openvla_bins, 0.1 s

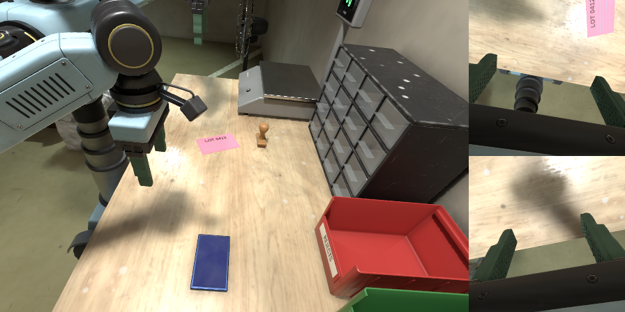R -145 10 414, -9 72 69, -5 69 -72, 76. L -94 -347 652, -9 73 68, -3 68 -73, 110. Camera 484, 9 -73 -68

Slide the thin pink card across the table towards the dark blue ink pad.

134 121 143 131 134 132 83 125 117 139 128 128 128 255
